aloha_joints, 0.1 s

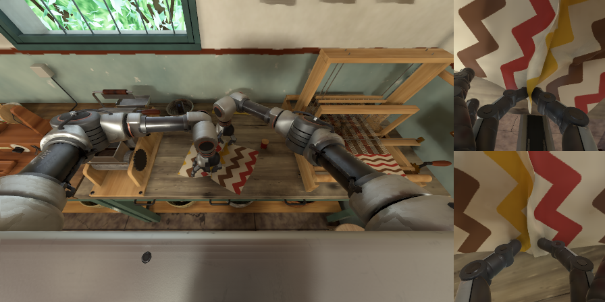R joints 66 1 -79 45 -115 81 154, 618 6 903, -1 -2 -100, 35 94 -2, 20, tips 0 -20 145, 23 103 129, 0 18 146, -23 101 130. L joints 71 26 -94 102 -110 82 -12, 429 72 947, 0 1 -100, 0 -100 -1, 0, tips 0 10 145, 23 -78 145, 0 -7 147, -23 -78 145. Torso joints 839. Base. Head 0 56. Camera 121 0 1557, 56 0 -83, 0 -100 0
[1.232, 0.451, -1.644, 1.785, -1.923, 1.436, -0.204, 0.00, 0.000, 0.010, 0.145, 0.023, -0.078, 0.145, 0.000, -0.007, 0.147, -0.023, -0.078, 0.145, 1.144, 0.025, -1.382, 0.793, -2.005, 1.411, 2.690, 0.16, 0.000, -0.020, 0.145, 0.023, 0.103, 0.129, 0.000, 0.018, 0.146, -0.023, 0.101, 0.130, 0.839, 0.000, 0.000, 0.000, 0.000, 0.977]

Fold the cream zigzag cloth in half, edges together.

[1.232, 0.451, -1.644, 1.785, -1.923, 1.436, -0.204, 0.00, 0.000, -0.015, 0.131, 0.023, -0.078, 0.145, 0.000, 0.028, 0.124, -0.023, -0.078, 0.145, 1.138, 0.021, -1.384, 0.782, -2.008, 1.401, 2.685, 0.16, 0.000, -0.020, 0.145, 0.023, 0.102, 0.130, 0.000, 0.018, 0.146, -0.023, 0.103, 0.130, 0.839, 0.000, 0.000, 0.000, -0.001, 0.977]
